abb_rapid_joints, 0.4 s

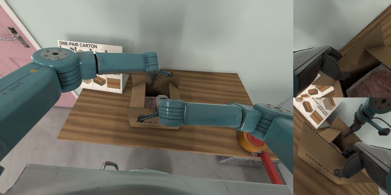R joints 57 22 -85 121 19 -100 89, 380 -35 977, 0 0 -100, 100 0 0, 42, tips 15 18 124, 21 75 125, 4 76 125. L joints 82 7 -101 69 46 -62 79, 583 4 976, 0 0 -100, -100 -1 0, 41, tips 14 -19 125, 22 -75 125, 4 -75 125. Torso joints 415. Base. Head 4 54. Camera 109 5 1462, 59 4 -81, 7 -100 0
T_ROB_R: MoveAbsJ [57.3,22.4,-85.4,121.5,19.1,-99.8,88.7], vmax, fine, tool0;
T_ROB_R: g_MoveTo 41.9;
T_ROB_R: Set_thumb [15.0,18.4,124.2];
T_ROB_R: Set_index [21.3,75.1,125.2];
T_ROB_R: Set_middle [4.1,75.5,125.0];
T_ROB_L: MoveAbsJ [81.8,6.5,-101.3,68.7,45.6,-62.2,79.2], vmax, fine, tool0;
T_ROB_L: g_MoveTo 41.3;
T_ROB_L: Set_thumb [14.5,-18.5,124.6];
T_ROB_L: Set_index [21.6,-74.5,125.3];
T_ROB_L: Set_middle [4.2,-75.1,124.9];
Set_torso [414.7];
Set_base [0.0,0.0,0.0];
Set_head [4.0,54.0];

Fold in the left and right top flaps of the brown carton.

T_ROB_R: MoveAbsJ [43.7,20.1,-72.4,120.5,10.4,-102.3,75.3], vmax, fine, tool0;
T_ROB_R: g_MoveTo 42.2;
T_ROB_R: Set_thumb [15.5,18.3,124.1];
T_ROB_R: Set_index [21.3,75.2,125.1];
T_ROB_R: Set_middle [4.1,75.6,125.0];
T_ROB_L: MoveAbsJ [69.8,6.1,-82.1,66.4,33.2,-68.8,67.7], vmax, fine, tool0;
T_ROB_L: g_MoveTo 41.6;
T_ROB_L: Set_thumb [14.6,-18.4,124.5];
T_ROB_L: Set_index [21.6,-74.6,125.3];
T_ROB_L: Set_middle [4.3,-75.2,124.9];
Set_torso [447.3];
Set_head [3.9,54.0];
